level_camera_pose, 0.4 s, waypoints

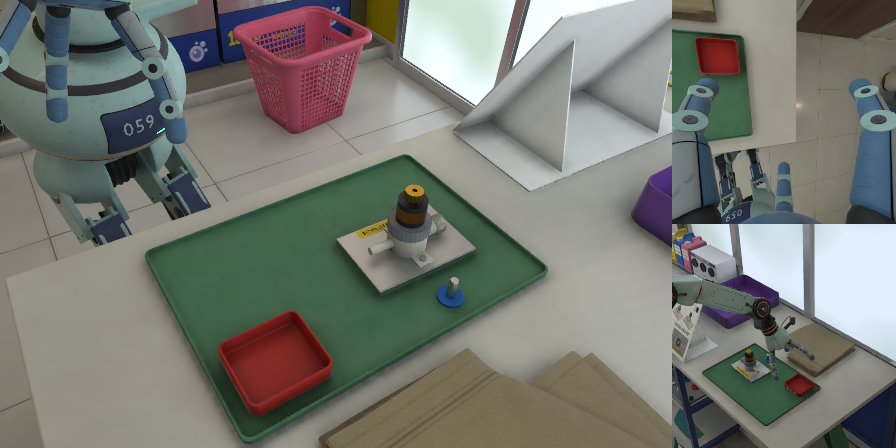R -210 246 385, -6 90 -42, -100 -8 -4, 142, tips 0 -82 147, 71 41 147, -71 41 147. Camera 531, 2 68 73, 100 -3 0
R448562346494590458400492496142t500500500i500500500m500500500

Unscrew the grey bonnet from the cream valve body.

R482573351500597474400502507142
